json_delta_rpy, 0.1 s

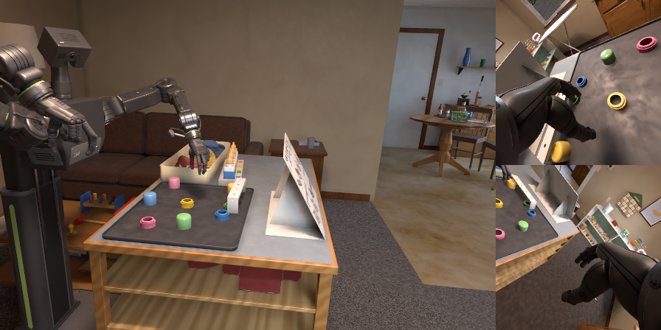R 384 -473 333, 0 0 -100, 96 29 0, 56, tips 13 5 105, 20 74 105, 5 74 105, -9 34 55, -18 33 50. L 514 91 134, 0 1 -100, -67 74 1, 63, tips 13 -2 104, 20 -77 105, 5 -77 105, -8 -34 55, -18 -33 50. Base. Camera 839 -1154 521, -10 96 -27, 99 11 4

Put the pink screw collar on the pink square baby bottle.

{"right": {"position": {"x": 0.0, "y": -0.3, "z": -0.1}}, "left": {"position": {"x": -8.7, "y": -22.5, "z": -4.4}, "rotation": {"roll": 0.3, "pitch": -0.3, "yaw": 1.3}}}
